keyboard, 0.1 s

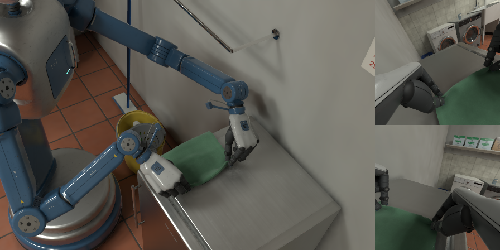R 50 1292 831, 50 86 8, 55 -25 -80, 0, tips 21 54 178, 24 75 179, 9 64 89, -14 61 80, -31 59 72. L 228 1296 959, -19 97 -18, -51 6 86, 0, tips 21 -53 178, 24 -75 179, 9 -64 89, -14 -61 79, -31 -59 72. Camera 2176, 3 75 66, 100 -4 0

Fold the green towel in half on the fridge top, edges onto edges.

R> d1 s2 L> d1 s2
